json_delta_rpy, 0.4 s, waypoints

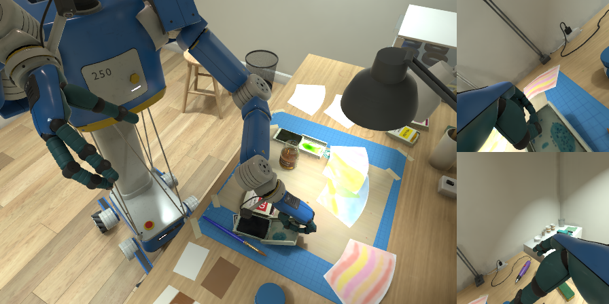R 540 -157 493, 53 54 -65, 73 -68 3, 96, tips 15 -12 123, 21 106 124, 4 106 125. L 680 168 45, 18 9 -98, -86 -47 -20, 0, tips 18 -40 106, 19 -53 107, 7 -44 65. Camera 861 -236 795, -51 44 -73, 66 76 0

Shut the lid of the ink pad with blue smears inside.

{"right": {"position": {"x": -0.2, "y": 0.1, "z": 0.1}}, "left": {"position": {"x": -33.3, "y": -20.2, "z": 43.6}, "rotation": {"roll": 9.5, "pitch": -16.3, "yaw": -3.9}, "thumb": {"thumb_x": 0.1, "thumb_y": -2.0, "thumb_z": -1.4}, "index": {"index_x": 0.1, "index_y": 1.7, "index_z": -0.9}, "middle": {"middle_x": -0.1, "middle_y": 0.0, "middle_z": 0.3}}}
